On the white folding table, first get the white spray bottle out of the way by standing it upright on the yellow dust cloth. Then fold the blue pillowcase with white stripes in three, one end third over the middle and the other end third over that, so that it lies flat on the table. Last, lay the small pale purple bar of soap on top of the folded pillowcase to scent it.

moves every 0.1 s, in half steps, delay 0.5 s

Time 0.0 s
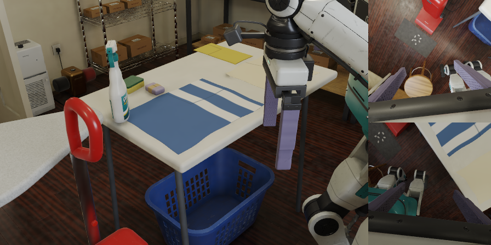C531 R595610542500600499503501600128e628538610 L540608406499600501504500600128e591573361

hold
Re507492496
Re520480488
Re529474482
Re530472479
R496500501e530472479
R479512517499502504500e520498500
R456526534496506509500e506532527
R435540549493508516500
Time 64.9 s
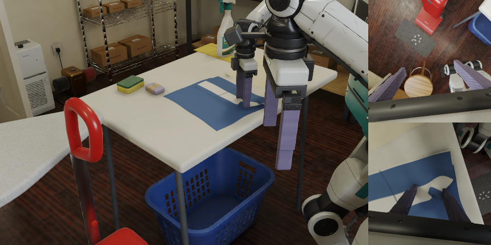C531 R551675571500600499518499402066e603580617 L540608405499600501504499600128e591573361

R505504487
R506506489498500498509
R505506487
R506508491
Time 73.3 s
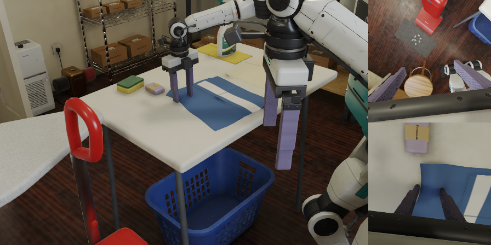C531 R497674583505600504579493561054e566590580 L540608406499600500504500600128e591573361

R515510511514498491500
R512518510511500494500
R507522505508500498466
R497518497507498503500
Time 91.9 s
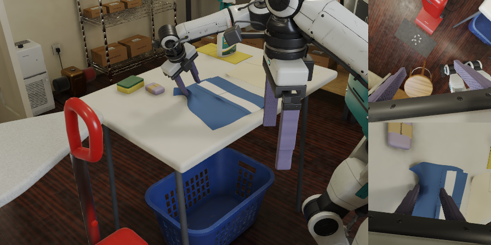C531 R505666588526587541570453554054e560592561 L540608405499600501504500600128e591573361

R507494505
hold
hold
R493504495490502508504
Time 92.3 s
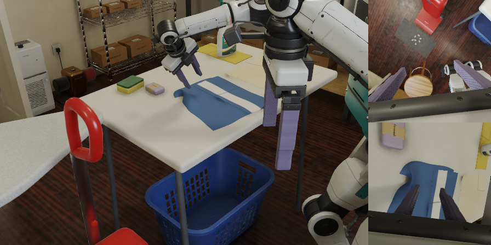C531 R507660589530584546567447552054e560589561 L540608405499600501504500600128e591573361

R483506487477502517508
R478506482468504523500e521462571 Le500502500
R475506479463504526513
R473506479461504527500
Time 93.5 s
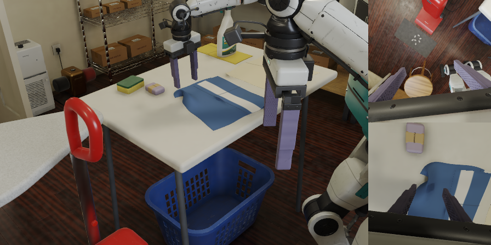C531 R499660583503600504579495561070e570580587 L540608406499600501504499600128e591573361

R495522546500510500492
R493530555500514500500
R493534546502512500500
R498540529502508500500
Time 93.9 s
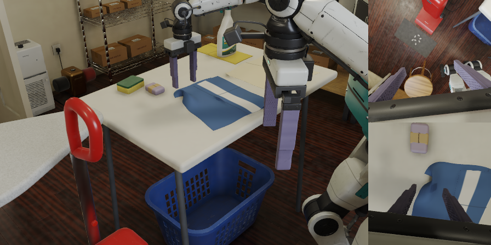C531 R498660582500600500579501561070e572580590 L540608406499600501504500600128e591573361

R500546510
R500540502
R498530500
R498516500
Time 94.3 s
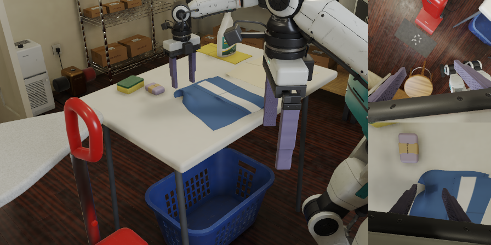C531 R497666592500600500584500554062e570585588 L540608406499600501504500600128e591573361

hold
hold
R502502500
hold
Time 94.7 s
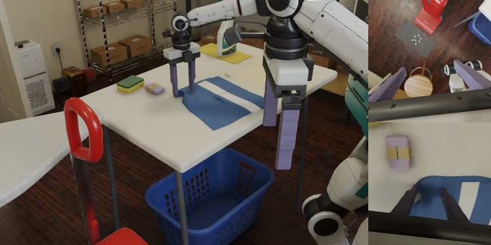C531 R497675594500600500585500553062e569590585 L540608406499600501504500600128e591573361

hold
R498504500500502500508
R498506500500506500516
R494506499502514502500
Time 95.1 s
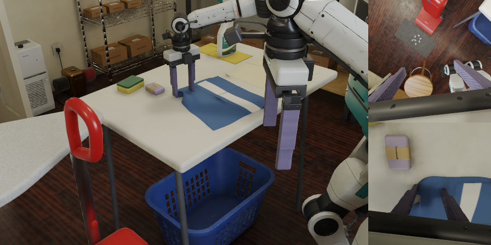C531 R496675594500600500585500553062e569590585 L540608406499600501504500600128e591573361

R490506500505520503524
R488506502507522503500
R489506504506522501511
R489506504506520501500
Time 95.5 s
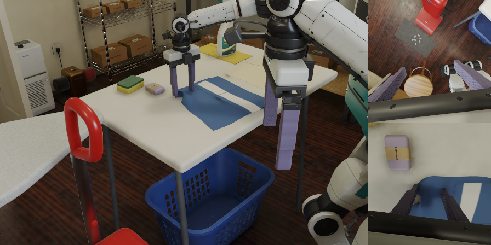C531 R496675594500600500586500552062e569590585 L540608405499600501504499600128e591573361

R491506504507518503500
R493506504506514501500
R493506504504510501500
hold
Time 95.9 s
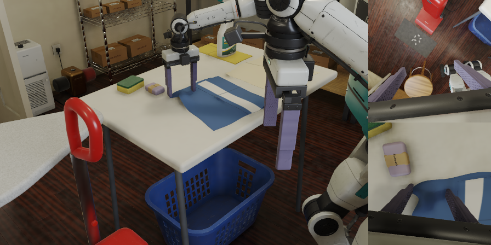C531 R494675594498600504593500537091e568590583 L540608405499600501504500600128e591573361

R498506500502502500500
hold
hold
R500480500500500500497
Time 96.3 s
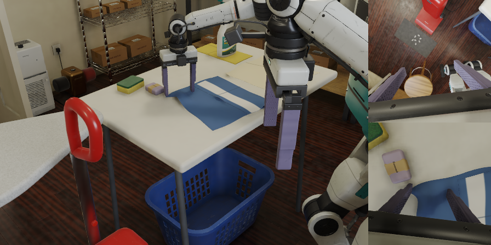C531 R492675594497600507596501528091e567591580 L540608405499600501504500600128e591573361

R499456496500496498490
R497450476498486498500
R494462454495474497478
R494478444495466495500
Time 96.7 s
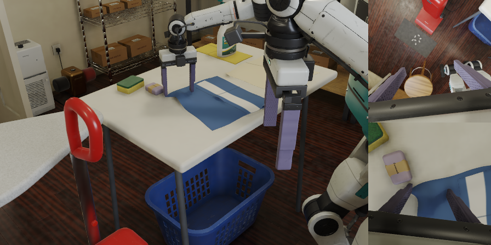C531 R492675594497600508596501527091e566591579 L540608405499600501504499600128e591573361

R495490440495464495490
R498494443493466495500
R498496451493470495500
R498500472495482497500
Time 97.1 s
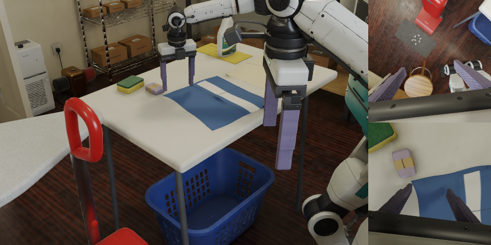C531 R491666590498600506593500537070e567586581 L540608405499600501504500600128e591573361

R500500490
hold
R500500502500500500500
hold
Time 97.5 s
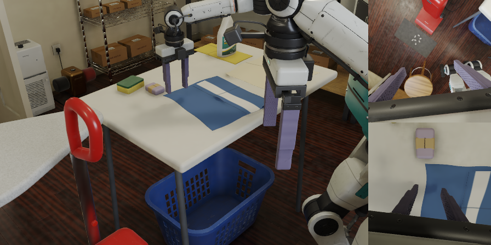C531 R490665577500600501581499559060e565585577 L540608406499600501504500600128e591573361

R500504500500500500491
R504518507
R507532515502500500486
R510540516
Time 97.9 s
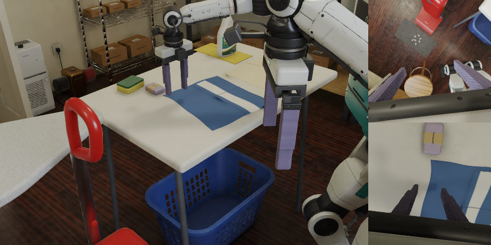C531 R490665576501600501579499561060e564585576 L540608406499600501504500600128e591573361

R507538515500500500495
R504534509
R501526504500500500500
R500514500
hold
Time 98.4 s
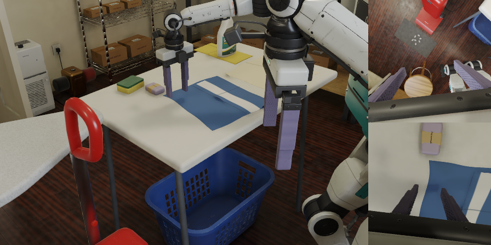C531 R491669578501600501579498561046e565588577 L540608406499600501504500600128e591573361

hold
R503506503502500498493
R508506507502500498490
hold
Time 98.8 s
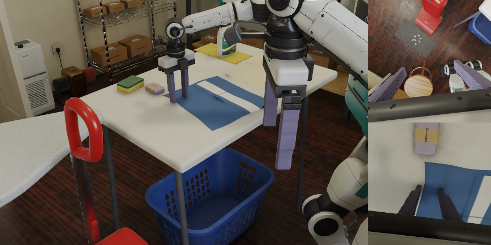C531 R492675580501600501579498561045e565591576 L540608405499600501504499600128e591573361

hold
hold
R500506502498500500500
R502504502494500509500
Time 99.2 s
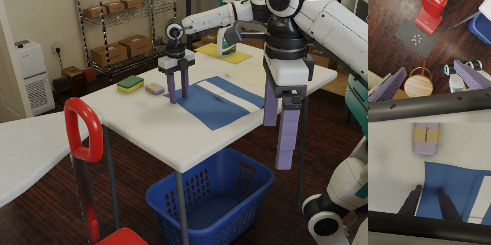C531 R492675580502600502579498561045e564592575 L540608405499600501504500600128e591573361

R502502502485500517496
R503500503481500525500
R504500501479500527500e559488588
R505500503477500527500
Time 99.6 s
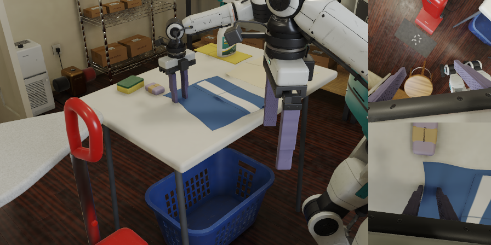C531 R493675581502600502579497561036e565591576 L540608405499600501504499600128e591573361

R507500503475500528500
R507502503476500530500
R507502503477500527500
R500502500502500498500
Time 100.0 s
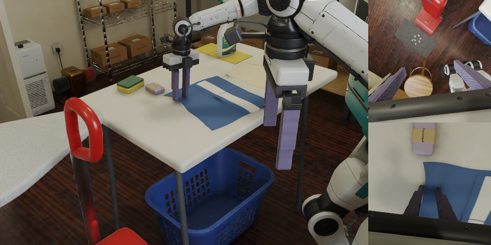C531 R493674581488599492578514561032e575588594 L540608405499600501504499600128e591573361

hold
hold
R501502504
R500502502
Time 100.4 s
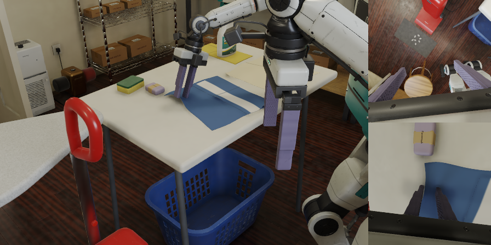C531 R494673581467591476572541556031e589589608 L540608405499600501504499600128e591573361

hold
R502498502503500495500
R507492505511500483500
R511486506517500474500
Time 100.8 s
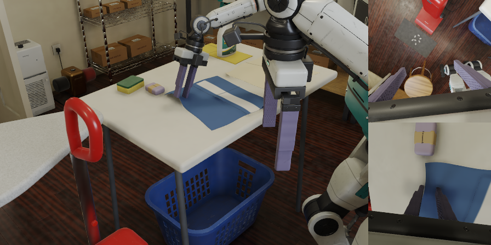C531 R494673581471593478573536557031e585589605 L540608405499600501504499600128e591573361

R512484508522500471500
R512486510525500472500
R512490510525500472500
R512492508527500474500
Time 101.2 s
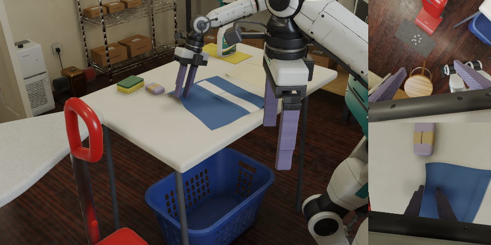C531 R494673581472594479574535557032e584588604 L540608405499600501504500600128e591573361

R510494508528500476500
R508496507523500483500
R505500503512498491500
hold
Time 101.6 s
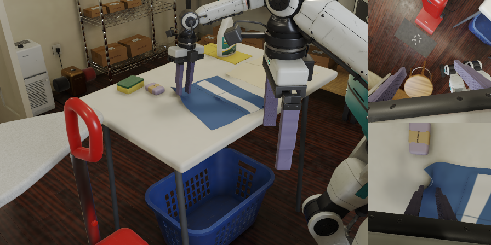C531 R496670583491599494579511561032e575585594 L540608406499600500504500600128e591573361

hold
hold
R490506492491502506517
R480514484482502512532
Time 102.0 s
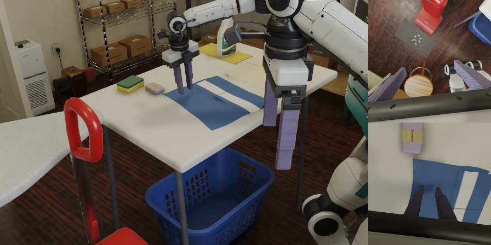C531 R499668585509599512578486560032e566585580 L540608405499600500504500600128e591573361

R481524486482500512500
R485528489486500509521
R491528494491502506500
R497524497
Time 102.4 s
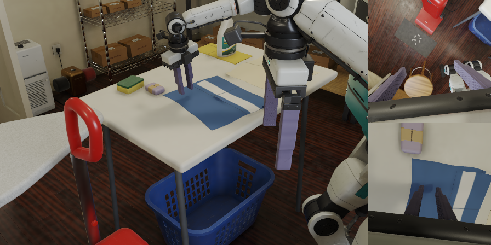C531 R498669584508599512578487561032e566586580 L540608405499600501504499600128e591573361

R500514498
hold
hold
R502508502502498498500
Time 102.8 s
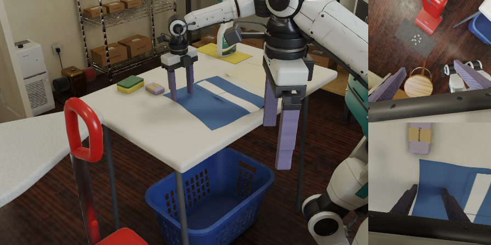C531 R495675582501600501579498561065e567589581 L540608406499600501504500600128e591573361

R502508502503498495494
R505508503503500495500
hold
R505510503502500498504
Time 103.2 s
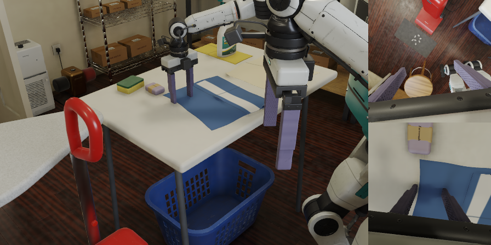C531 R495676582501600501579499561065e567590581 L540608405499600501504499600128e591573361

R505510503502500500500
R505506505494500509500
R508500507485500517497
R508496507481500525500
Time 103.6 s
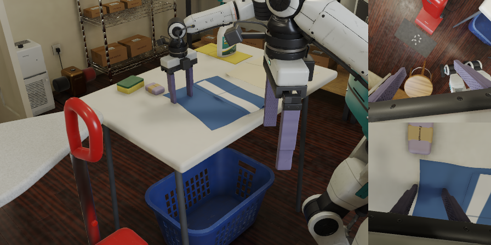C531 R495675582502600502579497561065e566590579 L540608405499600501504499600128e591573361

R505494505477500527500
R507496505477500527500
R507496505477500527493
R507498505477500527500
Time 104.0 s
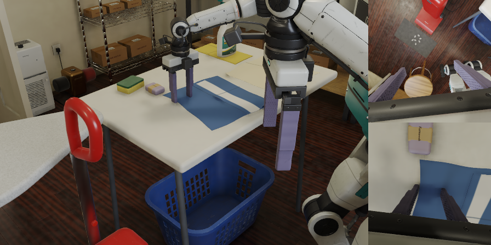C531 R495675582497600498579504561059e569589584 L540608405499600501504499600128e591573361

R507498505479500525500
R505500503487500515500
hold
hold
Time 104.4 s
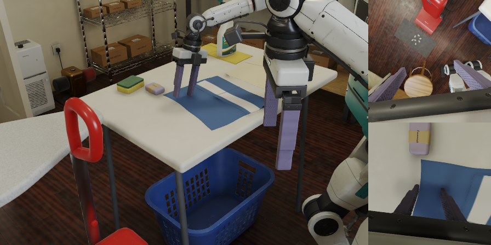C531 R496673583477596483576528559051e581588602 L540608405499600501504499600128e591573361

hold
R500506498506498491503
R495504495514498481503
R490502492519500475503e437478452
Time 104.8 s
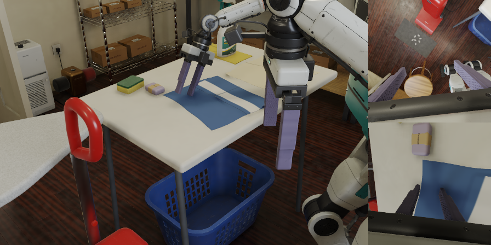C531 R496671583463589472570546554051e593590611 L540608406499600501504499600128e591573361

R490500492521500473496e432478441
R490500492523500473500e432490431
R491506494523500473500
R491510494521500473500
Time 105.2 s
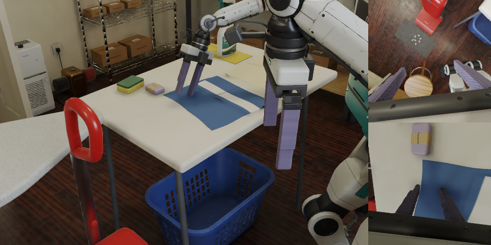C531 R496672583470592476573539557052e588589608 L540608406499600500504500600128e591573361

R492512493519500475500
R494518493515500483500
R497522497509500492500
R500516500
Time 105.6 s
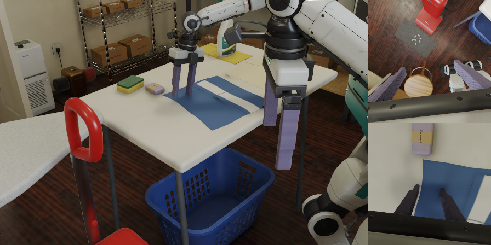C531 R494672581489599491578514561054e574587593 L540608406499600500504500600128e591573361

R500508502502500500500
hold
hold
R504508507500500500492
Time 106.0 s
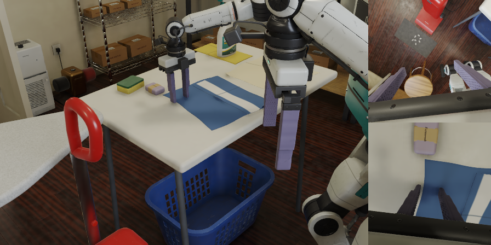C531 R493675580503600501579497561047e564591575 L540608405499600500504500600128e591573361

R508508510498500502489
hold
hold
hold
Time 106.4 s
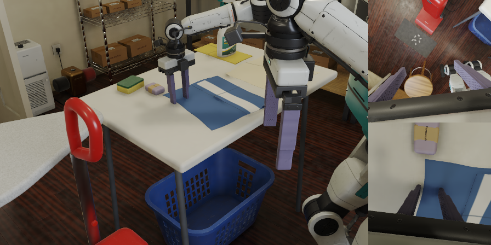C531 R493675580503600502579497561047e564591574 L540608405498600501504499600128e591573361

hold
R500504502492500510500
R502502502486500519496
R503500503481500525500
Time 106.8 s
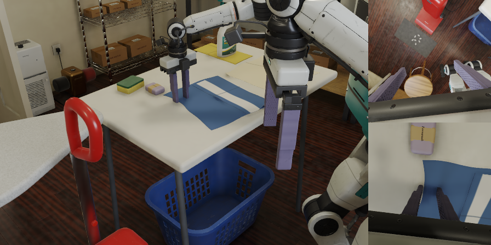C531 R494675581502600502579498561037e566590578 L540608406499600501504499600128e591573361

R502500502477500527500
R504500501475500528500
R505500503477500525500
R503502503485500517500
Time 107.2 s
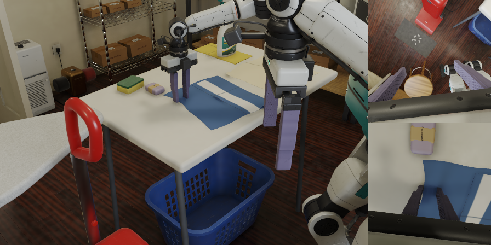C531 R494675581495600497579505561034e570588586 L540608405499600501504499600128e591573361

hold
hold
hold
R505506503
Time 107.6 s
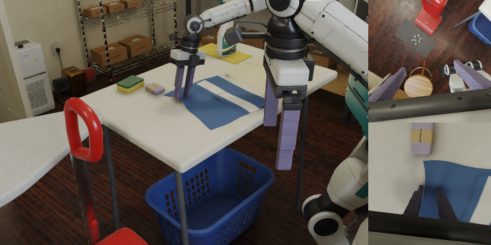C531 R494673581476595482575530559033e582588602 L540608405499600501504499600128e591573361

R500502500500500500500
hold
hold
hold
hold
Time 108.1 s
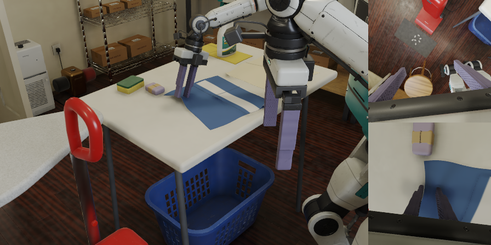C531 R494673582473594480574533558033e584588604 L540608405499600501504499600128e591573361

hold
R502502502
R505502505
R509500506
R510498508500502500500
R510496508502502498500
R508494509505500493500
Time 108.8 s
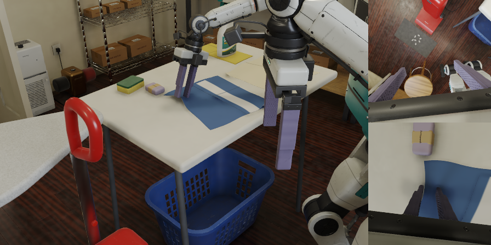C531 R494673581474594480574533558033e584588604 L540608405499600501504500600128e591573361

R510492508509500486500
R510490508514500481500
R512488508519500475500
R512490508522500471500
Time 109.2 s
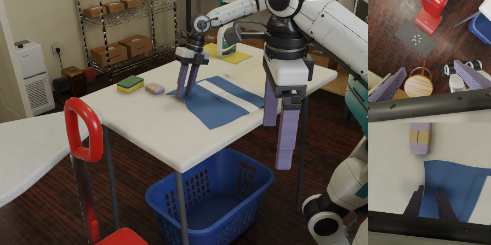C531 R496673583474594480575533558033e586588605 L540608406499600501504500600128e591573361

R510490508524500470500
R510492508524500470500
R510494508527498472500
R509498506529498473500
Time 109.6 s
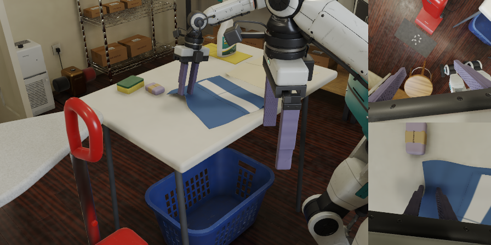C531 R498671585485598488578519560033e580585600 L540608406499600500504500600128e591573361

R509502506532498479500
R508508507531496483500
R508510507524496489500
R507512505517496492500
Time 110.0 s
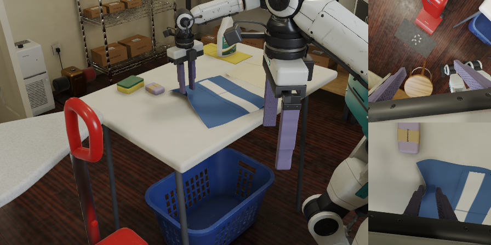C531 R501669587507600506579491561033e568585584 L540608406499600500504500600128e591573361

R506512507511498496500
R505512503506498499500
R502508502
R500502502
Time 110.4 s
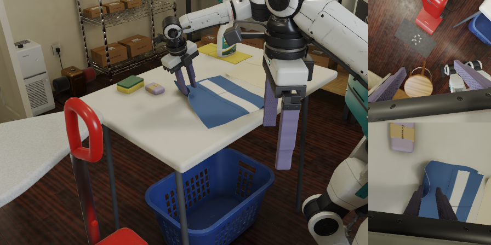C531 R503670588521594527574466558033e562591567 L540608406499600500504500600128e591573361

hold
hold
R498504502493500508500
R500506502487500517500
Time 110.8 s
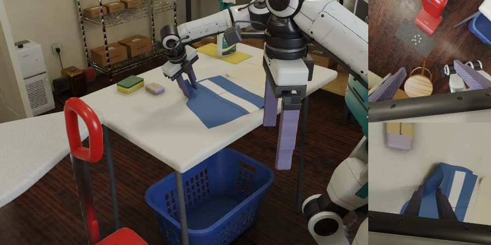C531 R504672589523591535572460556033e561592565 L540608405499600501504500600128e591573361

R504506499484500522500
R505506497481502525500
R503506495479502525500
R501504496480500523500
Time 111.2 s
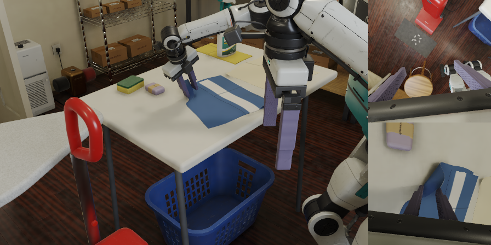C531 R504672589521592533573463557033e562591569 L540608405499600501504499600128e591573361

R496504493485500517490
R492502490492500510490
R487502486497500503490
R485502489498500500500
